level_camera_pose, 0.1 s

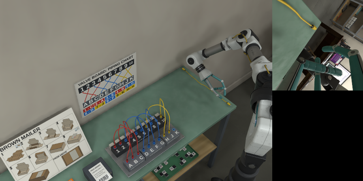R 509 1482 1288, 58 48 -66, 37 -87 -32, 50, tips 0 54 155, 17 10 200, -17 10 200. Base. Camera 1565, -1 74 67, 100 2 0
R627871572558548434537413468050t500500500i500500500m500500500 B500500500

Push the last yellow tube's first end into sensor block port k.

R638878573556548433531412463050
